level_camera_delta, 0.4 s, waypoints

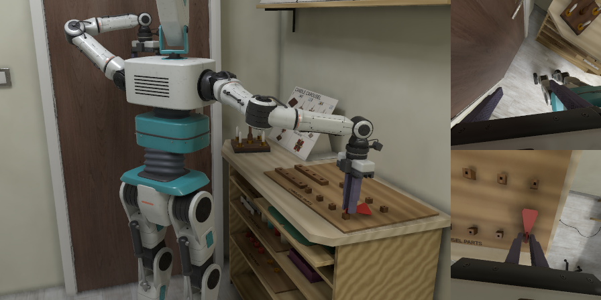R 383 597 1340, -7 100 -2, 34 0 -94, 20. L -360 291 2128, 0 100 0, 83 0 -56, 128. Base. Camera 1492, 0 29 96, 100 1 0

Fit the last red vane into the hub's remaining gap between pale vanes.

R500500500499499500480 L500501500 B500500500
